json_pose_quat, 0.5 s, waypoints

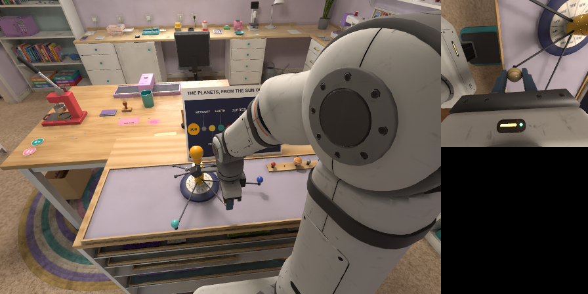R 365 76 104, 0 0 -100, 100 5 0, 32. Base. Camera 7 141 658, 73 -8 -67, -11 -99 0
{"arm": {"position": [0.365, 0.076, 0.104], "rotation": [0.001, 0.689, 0.725, -0.002], "gripper": 0.032}, "base": [0.000, 0.000, 0.000]}

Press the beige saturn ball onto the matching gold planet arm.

{"arm": {"position": [0.366, 0.075, 0.100], "rotation": [0.002, 0.689, 0.725, -0.002], "gripper": 0.027}}
